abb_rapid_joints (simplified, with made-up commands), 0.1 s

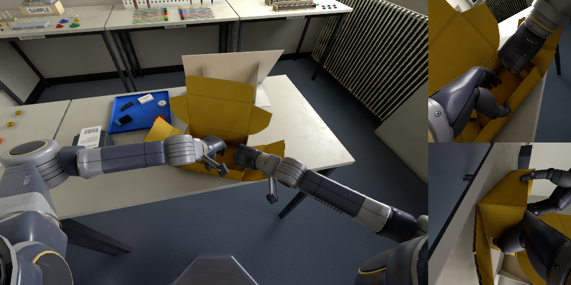R joints 66 54 -113 105 25 -25 -35, 508 -111 879, 75 -9 -65, 12 99 -1, 0, tips 16 36 124, 23 48 125, 6 47 125, -11 43 56, -22 42 51. L joints 32 70 -100 108 35 -59 54, 456 -4 922, 7 -4 -100, -83 56 -8, 57, tips 17 -10 124, 21 -83 125, 4 -83 125, -12 -83 122, -27 -86 109. Torso joints 608. Base. Head 0 52. Camera 109 0 1463, 62 0 -79, 0 -100 0
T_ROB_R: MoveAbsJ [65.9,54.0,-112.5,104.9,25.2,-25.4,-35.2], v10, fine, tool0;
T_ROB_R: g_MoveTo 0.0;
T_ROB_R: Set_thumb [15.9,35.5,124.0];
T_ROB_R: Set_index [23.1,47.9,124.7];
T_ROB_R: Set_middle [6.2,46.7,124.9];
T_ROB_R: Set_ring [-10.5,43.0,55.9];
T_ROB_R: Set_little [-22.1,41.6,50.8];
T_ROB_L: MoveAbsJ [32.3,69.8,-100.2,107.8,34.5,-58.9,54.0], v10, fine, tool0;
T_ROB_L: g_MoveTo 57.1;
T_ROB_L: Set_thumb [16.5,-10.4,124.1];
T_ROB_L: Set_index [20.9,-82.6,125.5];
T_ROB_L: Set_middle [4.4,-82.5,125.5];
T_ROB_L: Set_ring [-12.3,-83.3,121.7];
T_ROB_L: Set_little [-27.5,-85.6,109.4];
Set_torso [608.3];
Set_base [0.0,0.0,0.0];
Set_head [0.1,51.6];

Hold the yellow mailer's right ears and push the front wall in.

T_ROB_R: MoveAbsJ [66.6,53.2,-113.1,104.8,23.9,-24.6,-35.8], v40, fine, tool0;
T_ROB_R: Set_thumb [19.7,69.5,107.0];
T_ROB_R: Set_index [16.3,26.3,112.3];
T_ROB_R: Set_middle [4.3,34.9,117.1];
T_ROB_R: Set_ring [-10.7,43.2,55.9];
T_ROB_R: Set_little [-21.7,41.7,50.8];
T_ROB_L: MoveAbsJ [33.5,70.4,-99.9,109.0,35.5,-59.0,53.4], v50, fine, tool0;
T_ROB_L: g_MoveTo 41.7;
T_ROB_L: Set_thumb [15.8,-15.1,123.6];
T_ROB_L: Set_middle [4.4,-82.9,125.0];
T_ROB_L: Set_ring [-12.4,-83.2,121.7];
Set_base [0.1,0.1,0.0];
Set_head [0.2,51.5];
